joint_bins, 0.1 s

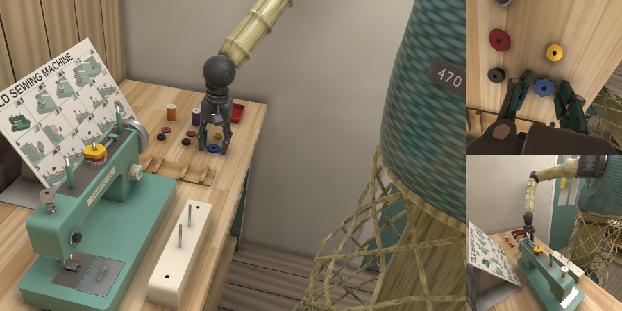R joints 95 120 34 120 55 49 -36, 179 -626 19, 0 0 -100, -77 64 0, 55. Torso joints 845. Base. Camera 634 264 694, -41 -70 -58, -89 45 9

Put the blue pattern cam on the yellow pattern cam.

128 128 128 128 128 128 128 70 128 128 128 128
